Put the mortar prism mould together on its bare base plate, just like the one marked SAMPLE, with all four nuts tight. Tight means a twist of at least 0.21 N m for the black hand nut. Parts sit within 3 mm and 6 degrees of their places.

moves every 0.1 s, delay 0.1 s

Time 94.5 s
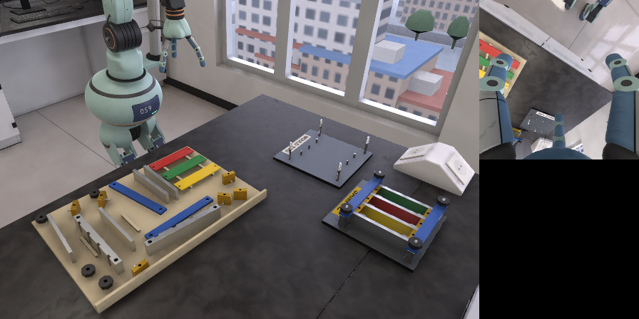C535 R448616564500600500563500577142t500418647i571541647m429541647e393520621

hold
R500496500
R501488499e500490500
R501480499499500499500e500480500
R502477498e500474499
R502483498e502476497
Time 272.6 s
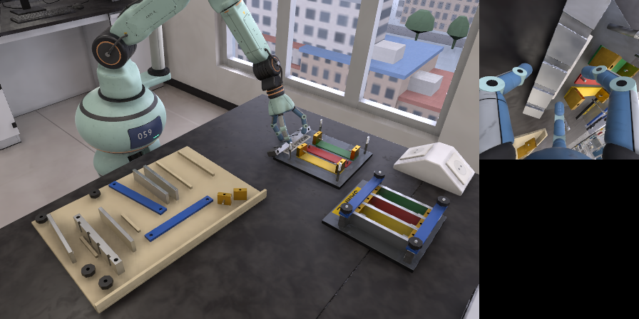C535 R546670528535587467561451437082t500447647i540523646m459524647e471547552

hold
hold
R502497498
R504495496
R505497495
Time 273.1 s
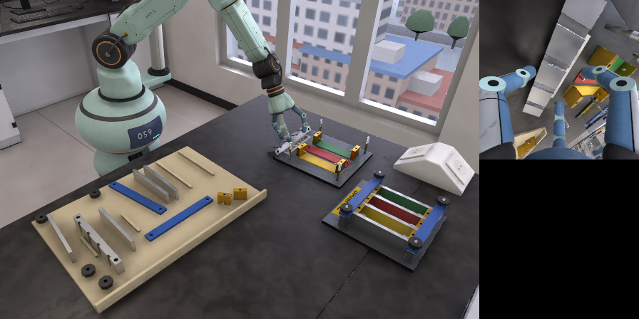C535 R546669528536587467561451438078t500453646i540523646m459524647e471546552

R505501496
R503505498
R501506499
R500506500
R501508499
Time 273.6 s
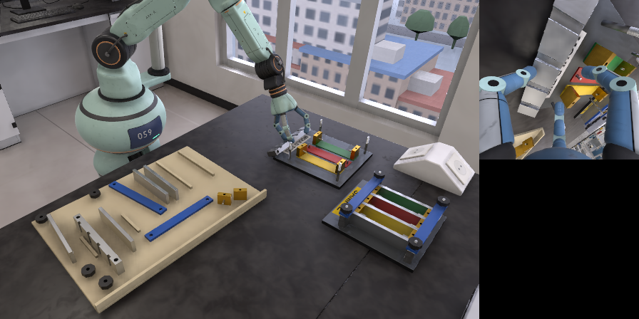C535 R548669527536587467561451437077t500454646i540523646m459524647e472547551

R501509499
R501510499t500496502
R501511499t500494502
R502511498t500491503
R502512498t500488503
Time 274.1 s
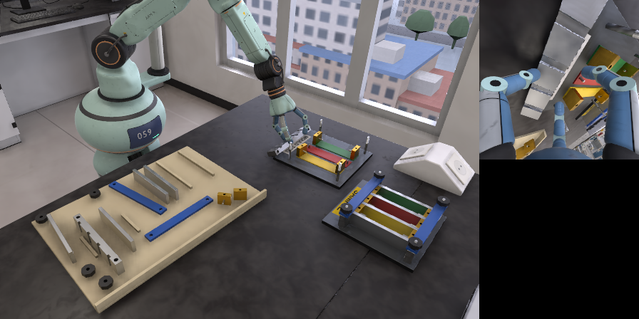C535 R547671528535588468561452437073t500461645i540523646m459524647e472548551

R502512498t500486503
R501512498t500483504
R501511499t500480504
R502510498t500478504
Rt500488501
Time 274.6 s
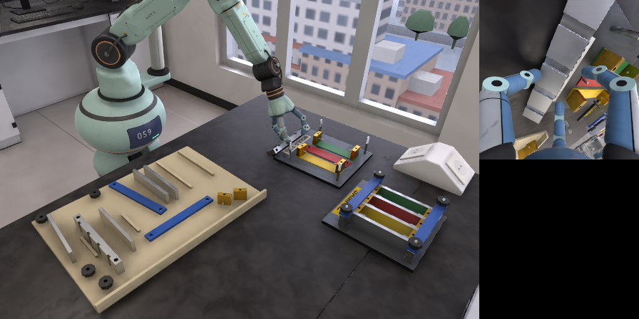C535 R546673529535588468561453437076t500455647i540523646m459524647e472548551

Rt500487501
Rt500487501
Rt500486501
R501502499
R501498499
R501493499t500486500
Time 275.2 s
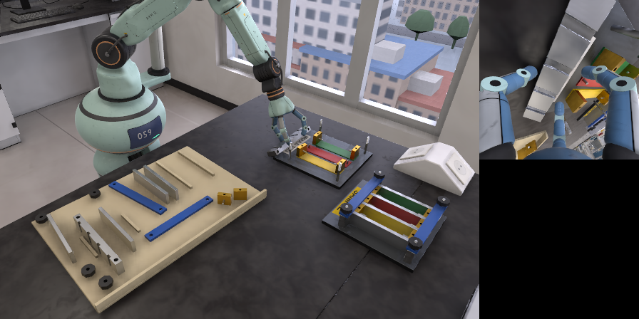C535 R546672528535588467561452437078t500453647i540523646m459524647e472548551

R502490499
R504490497t500499499
R506491496t500509499
R506496496t500511499
R504501496t500508500
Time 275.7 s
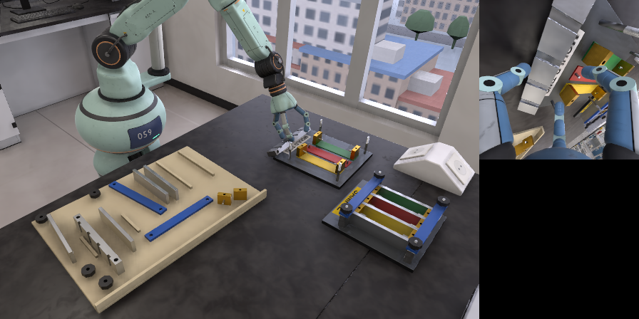C535 R548667527536587467561451437082t500447647i540523646m459524647e471546551

R502504498t500504500
R501506500
R501508499
R502510499t500501501
R502511498t500499501
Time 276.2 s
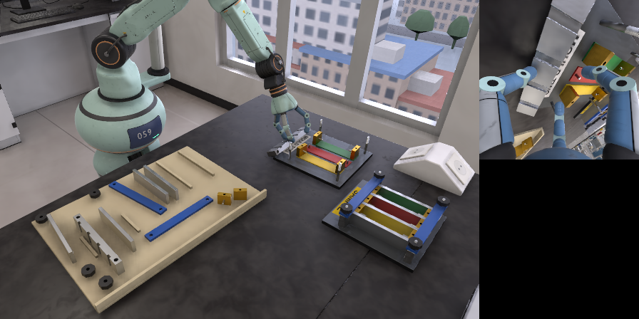C535 R548669527535588467561452437077t500455645i540523646m459524647e472547551

R503512497t500497502
hold
Rt500493503
R505510495t500491503
Rt500489503
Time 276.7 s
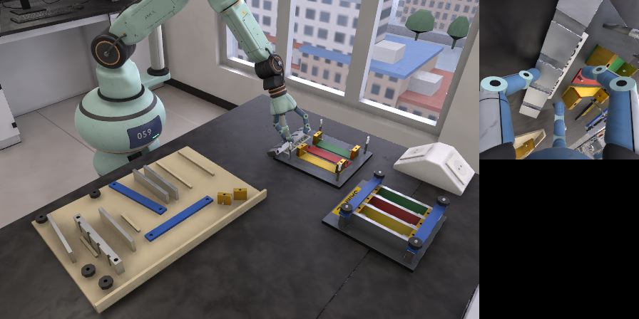C535 R547670527535588469562453437073t500460645i540523646m459524647e472547551

Rt500488503
R504510496t500486504
R503509498t500485504
R501509499t500484503
R501510499t500482503
R502507499t500492500
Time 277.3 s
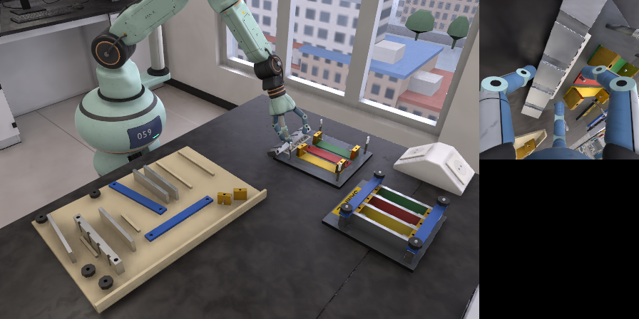C535 R547671527535588468561453437081t500448648i540523646m459524647e472547551

R499501501t500501499
R498502502t500502499
R498501502t500502499
Rt500502499
hold
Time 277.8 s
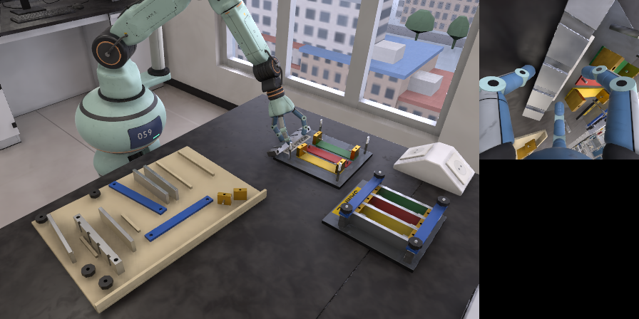C535 R546672528536587467561451437079t500451647i540523646m459524647e472548552

hold
Rt500501500
hold
R501499500
R502499499
R503499498
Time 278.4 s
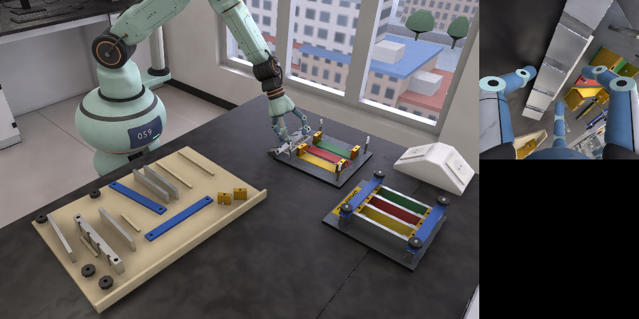C535 R547671528536587467561451438078t500453646i540523646m459524647e472548552

R503500497
R503501497
R503501497
R503501497t500503500
R504501497
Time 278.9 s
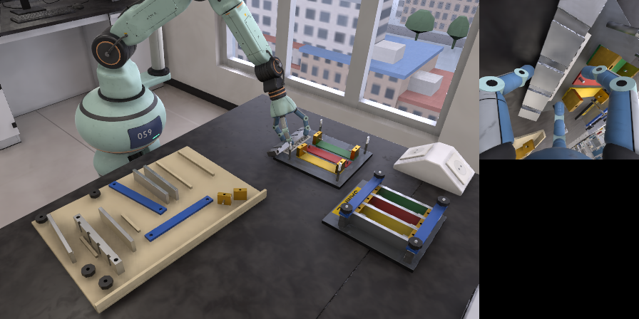C535 R548671527536587467561451437080t500450646i540523646m459524647e473549551

R504501497t500505500
R504501497t500506500
R504501497t500508500
hold
Rt500510500
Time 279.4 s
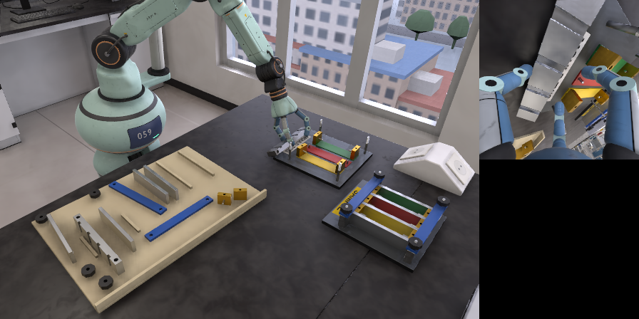C535 R548672526535588467561452437081t500448647i540523646m459524647e473549551

hold
R503501498t500511500
R500500500t500512500
R497499503
R496498504t500511499
R496497504500500500500
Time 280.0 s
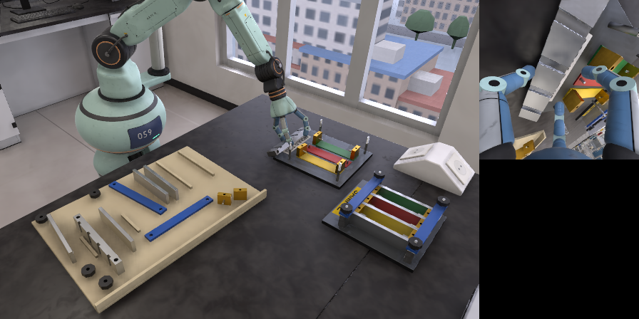C535 R547672527535588467561452437078t500453647i540523646m459524647e473549551

R500498502503500504500
R504499501506499508500t500505499
R505501499510498512500t500503499
R503501498512497514500
R502502498513497514500t500499500
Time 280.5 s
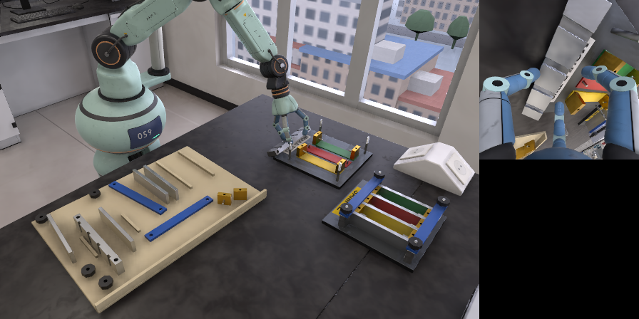C535 R547671528525593475567464435073t500459646i540523646m459524647e473549549

R502503499513497514500t500495500
R502503500511497512500t500494501
R501504500509498510500
R500504500506499507500t500497500
R499504500504499504500
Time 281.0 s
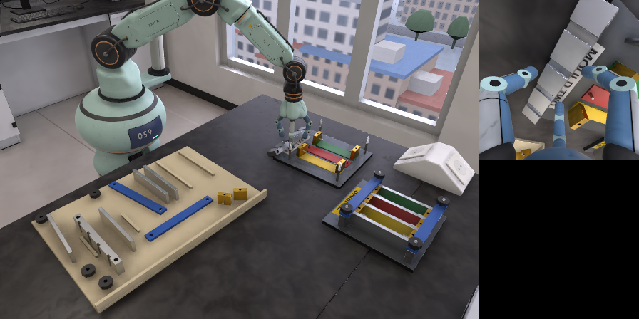C535 R547673529503600497575495434077t500455647i540523646m459524647e477559543

R498503501t500499500
R498502501
R497501502m500499500
R497501502
R497501502i501500500
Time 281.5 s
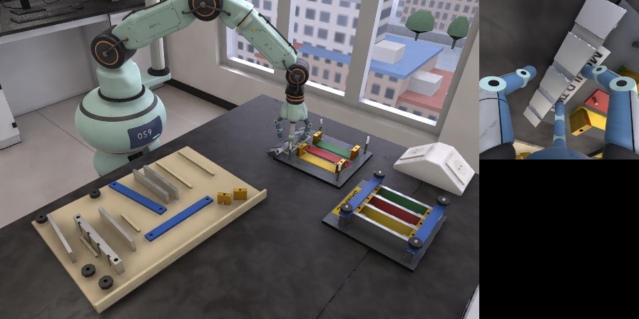C535 R546674529500600500576500434078t500453647i540523646m460524646e478560543

R497501503
R497499503
R496497503i501499501m500498501
R496496504i500499501
R496495504m500498500
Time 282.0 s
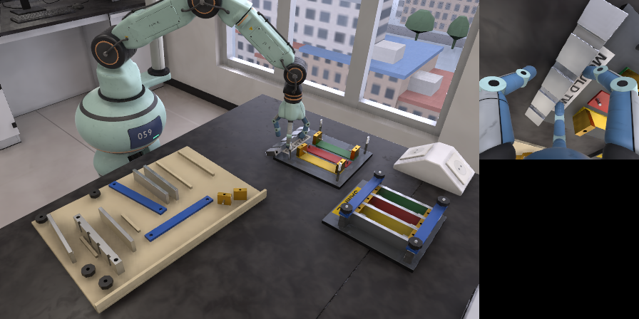C535 R545674531500600500575500434079t500453647i541524646m459524647e477559543

Ri499498500
hold
Rm500498500
hold
R500500500499500500500t500495500i504501500m496501500
R502500499497500497500i505502500m495501500
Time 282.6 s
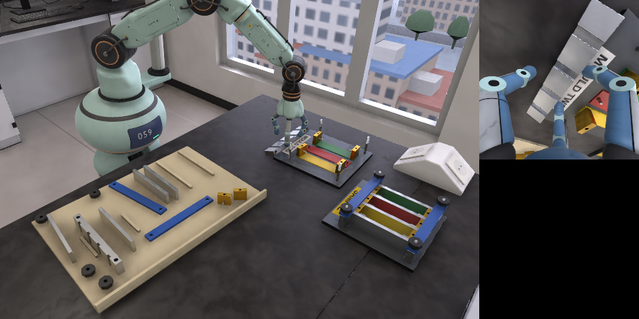C535 R544673532500600500575500434079t500453647i541524647m459523647e477557544

R503501497494500493500i505502500m494502500
R504501496493500491500i502502500m498502500
R504502496493500491500
R504502496492500491500m501501500
R504502497493500492500
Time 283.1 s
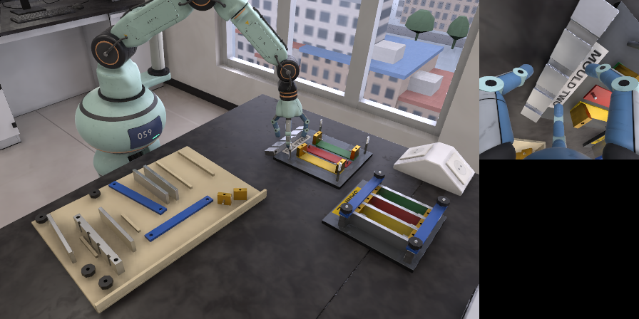C535 R546673530511599490575485435089t500448647i545526647m454526647e475554546

R503502499496500495500
R501503500
hold
hold
hold
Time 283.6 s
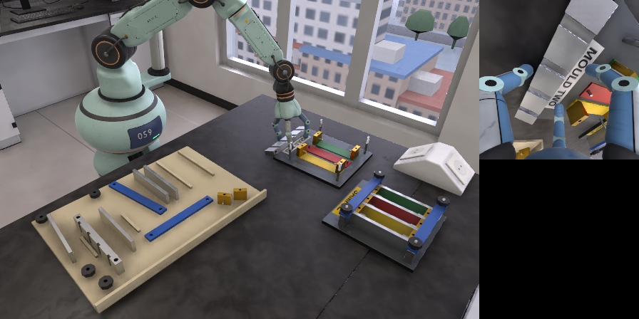C535 R547674529519597483573475437089t500448647i545526647m455526647e475553547

Rt500505500i496498500m504498500
hold
Rt500505500m504498500
Rt500505500i496497500m504498500
Rt500500499i496497500m504498500
Rt500499500i496497500m504497500
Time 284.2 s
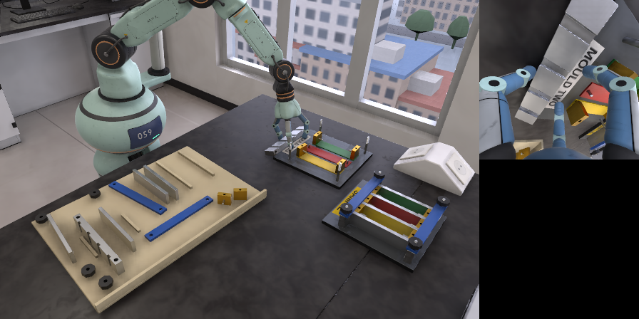C535 R547674529519597483573475437078t500453647i541523647m459523647e475553547

Rt500499500i495497500m504497500
Ri495498500m504497500
Ri495497500m505498500
Ri495497500m505498500
Ri495497500m505497500
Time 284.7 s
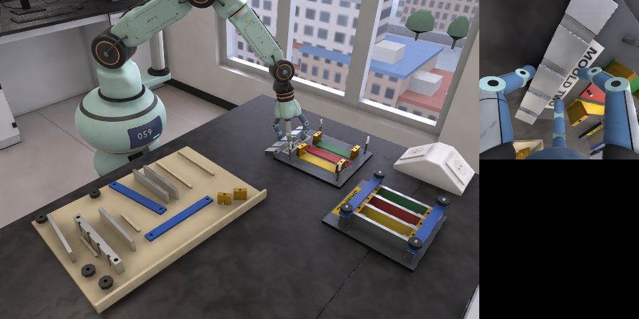C535 R547674529519597483573475437069t500452647i534520647m465520647e475553547

Ri495497500m505497500
Ri495497500m505497500
Ri494497500m505497500
Ri494497500m505497500
Ri494497500m505497500
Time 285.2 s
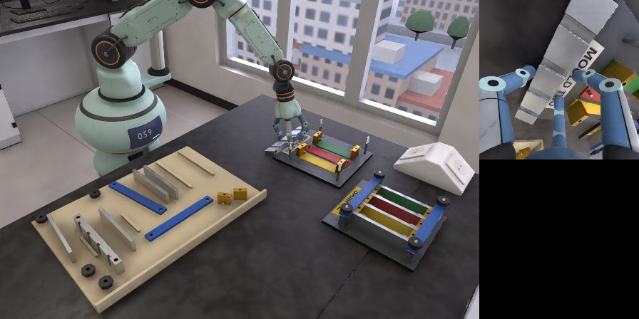C535 R547674529519597483573475437058t500452647i526515647m473516647e475553547

Ri494497500m505497500
Ri494497500m505497500
Ri494497500m505497500
Ri494496499m505497499
Ri494496499m505497499
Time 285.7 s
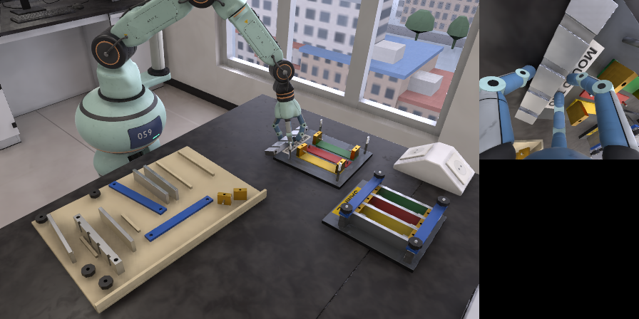C535 R547674529519597483573475437046t500452647i518511647m480512647e475553547

Ri495497500m505497500
Ri496497500
Ri496497500m504498500
Ri495497500m505497500
Ri495497500m505497500
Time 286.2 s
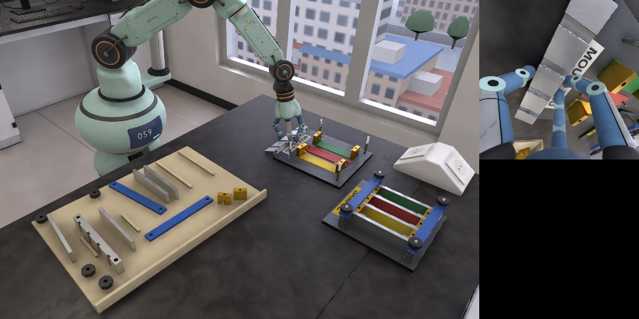C535 R547674529519597483573475437036t500452647i512507647m486508647e475553547

Ri494496499m505497500
Ri494496499m505497500
Rm505497500
Rm506496499
Rt500505499i492494495m507495495
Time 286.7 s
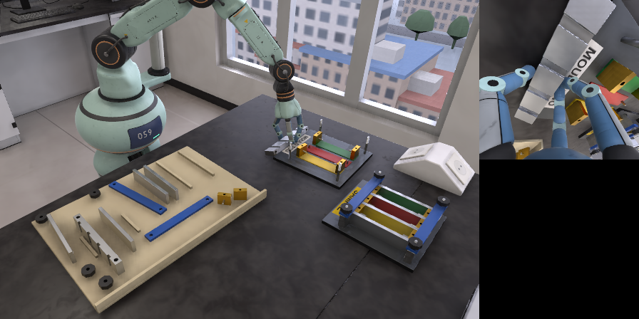C535 R547674529519597483573474437029t500451647i507505648m492506648e475552547

Rt500516497i482488486m517489487
R500501500t500525495i473483477m525484478
Rt500526493i472483475m527484476
Rt500527494i472483476m527484477
hold
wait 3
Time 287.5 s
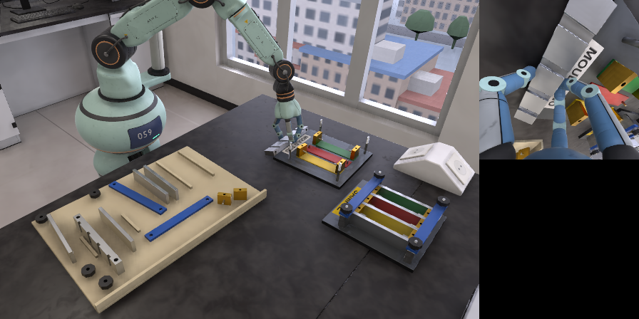C535 R547674529519597483573474437024t500454646i505504646m494504646e475553547

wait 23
R500499499
R501498499
R502496499
R502494498
R502493497
R502491498
hold
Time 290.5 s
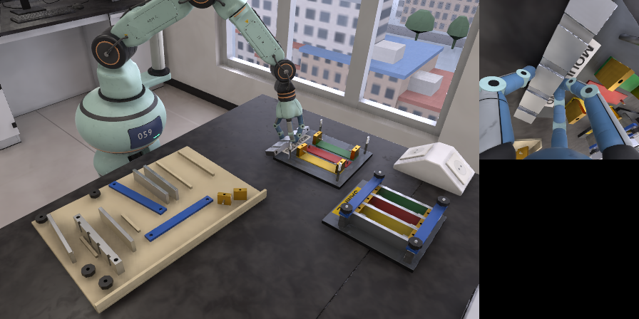C535 R548673527519597483573474436024t500453646i504504647m494504646e475553547

hold
R499493501
hold
hold
R500497501497500500500
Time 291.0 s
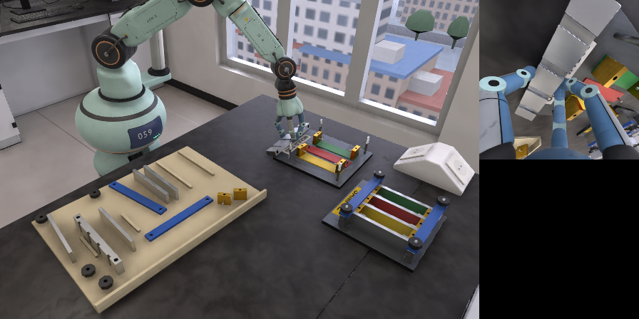C535 R548672528519597483573474437024t500453646i505504647m495504646e474552547

R501496502494500499500
R500496502493500497500
R499495501494500494500
R499495501495500493500
R498496501494500493500t500527493
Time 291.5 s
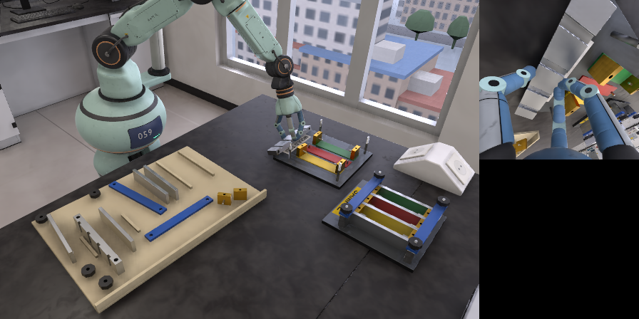C535 R549671527526593473571462440023t500453647i504503646m494503646e474551550

R497497501494500494500
R497497502494500494500
R497497502495500494500
R498497502495500494500
R498497501496500495500
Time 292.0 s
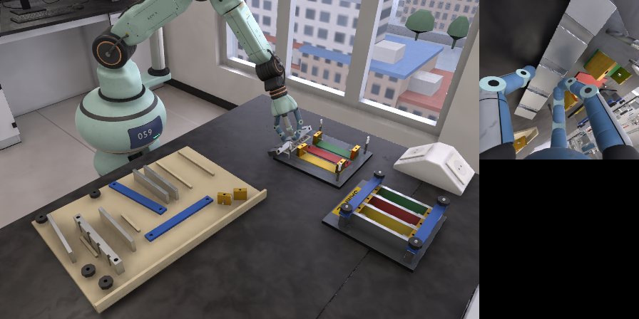C535 R549671527537585463565447445023t500453647i504503646m494503646e473549553

R498497501496500496500
R498497501497500496500
R498498502498500497500
R498498501
hold
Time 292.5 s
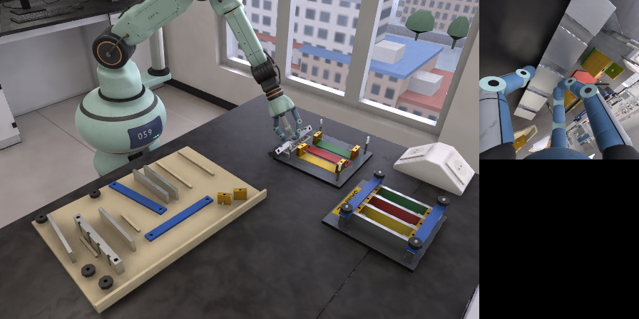C535 R549671528543580458561439449023t500453647i504503646m494503646e473549555

hold
hold
R500497499
R501497498
R501497498
R501497498
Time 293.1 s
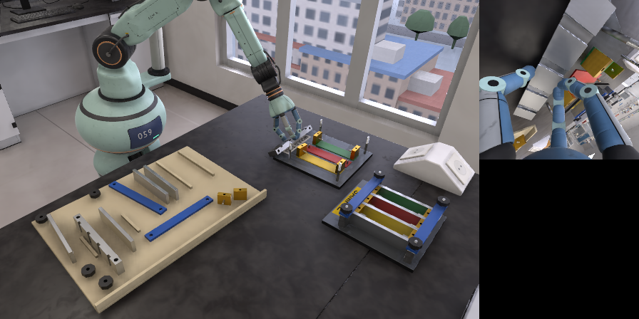C535 R549670527543580458561440449023t500452646i504502646m494502646e473549554

R502498498
hold
hold
R502501499t500521496i479488483m521489484
R502500498t500507499i492496495m508496495
Rt500499500i501501500m499501500
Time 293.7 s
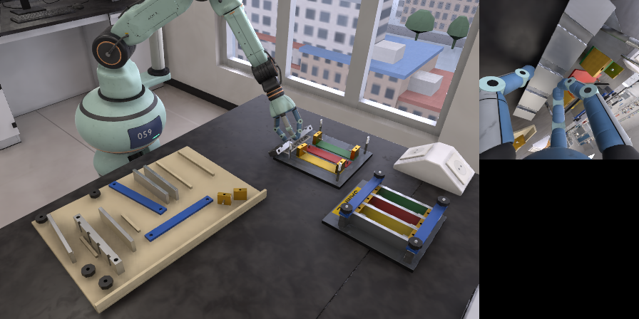C535 R550670527543580458561440449024t500451646i504502646m494501646e473549554

R501500499t500498500i503502500m498502500
R500500500t500497500i504503500m496503500
R499501501t500486500i522514500m477515500
R498501502t500479499i536522500m469519501
R497502502t500477499m470519501
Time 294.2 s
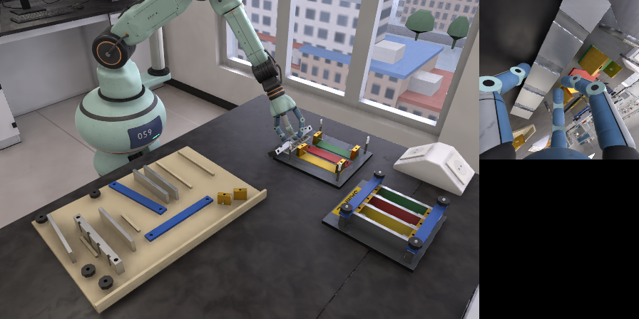C535 R550669527543580458561440449048t500443647i517509647m481509646e473549554

R496503503t500478497
R495505503t500478496
R495507502502500503500t500479495i503502500
R496508500505500507500t500479495
R498509499508500510500t500479495
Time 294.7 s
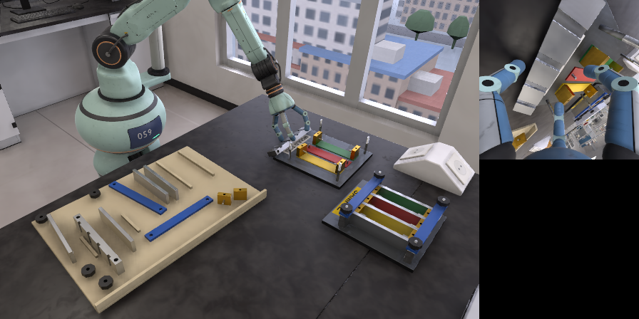C535 R548668528541582460563443447093t500435647i543525646m457524647e472547554

R499509499510500511500t500481495
R500509499511500512500
R501508499511500513500
R502506499512500513500t500497499
R502505500513500512500t500512504
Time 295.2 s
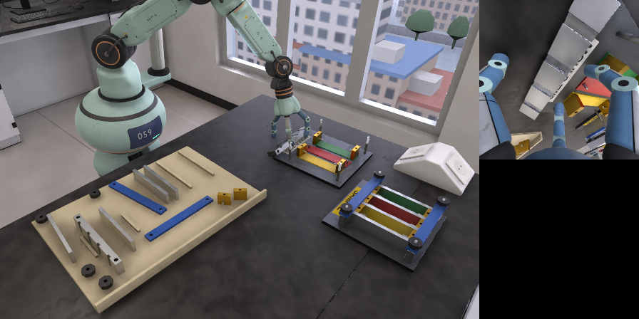C535 R548672528520595478572471437107t500415642i543525647m457525647e473550549

R502504500512500511500t500519504
R501503500511500510500t500520503
R501503499509500509500t500515501
R501502499507500507500t500511500
Rt500510500
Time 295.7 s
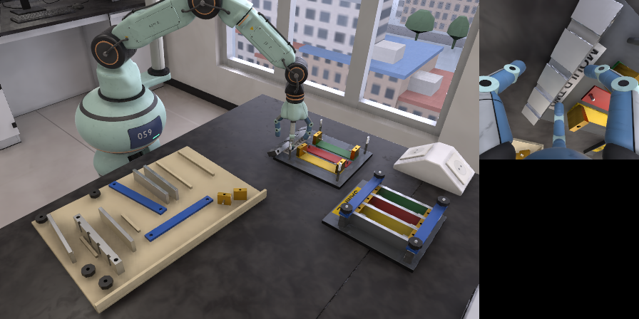C535 R548674528501600498575498434091t500438646i543525647m457525647e478560543

R500501500501500501500t500510500
hold
hold
Rt500505500i495497500m505497500
Rt500512500i490494500m510494500
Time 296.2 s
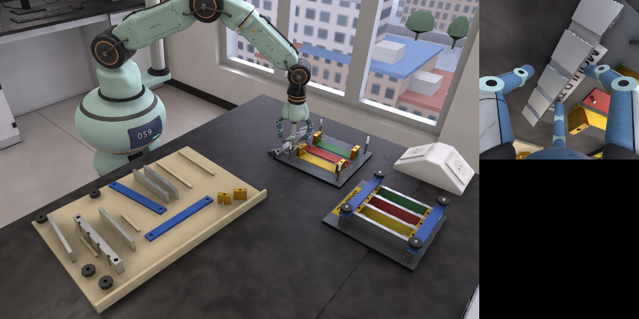C535 R548674528499600500575501434084t500450646i543525647m457525647e479562542

R501501499t500512500i490494500m510494500
Rt500512500i490494500m511494500
R501501499t500505500i496498500m504498500
Rt500507499i491495498m510495498
Rt500515495i481489493m520489492
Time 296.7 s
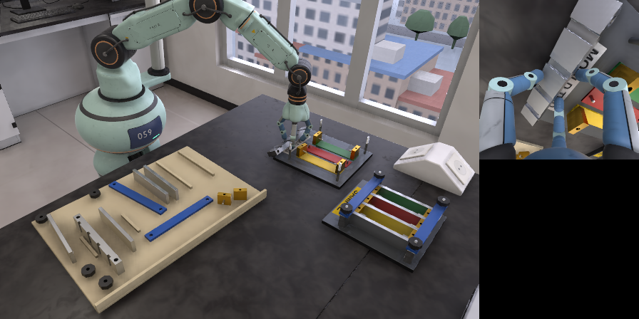C535 R548674528499600500575500434056t500465647i531518647m468518647e479562542

R501501499t500517495i480488492m521488492
R500501499t500509498i491494497m509493497
R500503500t500503500i502499502m498499502
R499503501499500499500t500501500i505500502m495500502
Rt500501500
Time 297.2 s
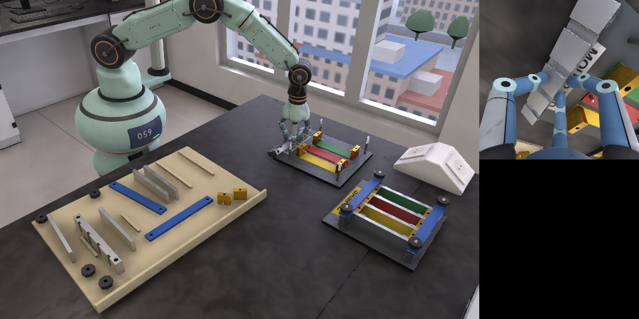C535 R548674528499600500575501434031t500472645i517512643m483512643e479562542

R498504501499500498500
R498504502
R498504502498500499500
R498504502
hold
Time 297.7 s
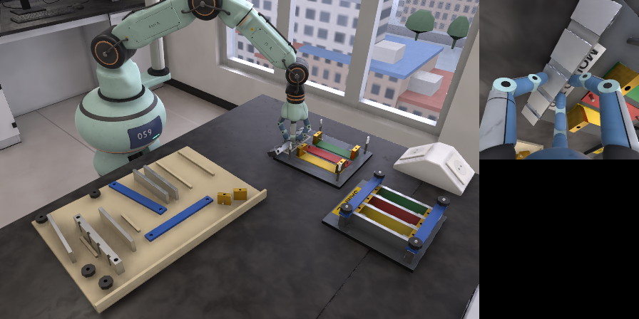C535 R548674528502600498575497434034t500472645i520514644m481514644e478560543

Ri503498501m497498501
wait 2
R499502501t500497501i505499501m495499501
R499500501t500489502i513504502m487504502
R499499501t500479502i521509502m478509502
R500499500499500499500t500479501i521511502m478511502
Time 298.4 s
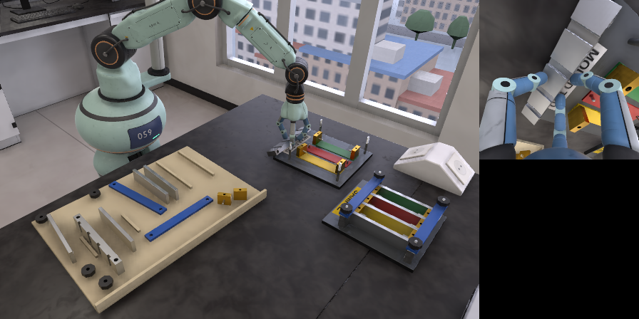C535 R547674529502600498575497434042t500469645i524515645m477515645e478560543

R500498499496500495500
R500497500492500491500
R500496501490500489500
R500496500490500488500
R500498499489500487500
